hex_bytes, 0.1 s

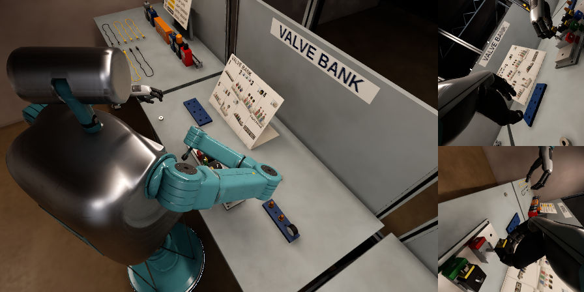R -70 845 677, 39 89 23, -50 -1 87, 22, tips 15 29 124, 24 66 126, 7 66 125. L -306 804 903, 41 84 35, -90 44 0, 35, tips 15 -22 124, 24 -71 125, 7 -72 126. Base. Camera 977, 0 79 61, 100 0 0

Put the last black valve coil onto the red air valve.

8097F9818800800800EB9800800800800800800800800800800800800800800800A3A800800800800800800800800800800800800
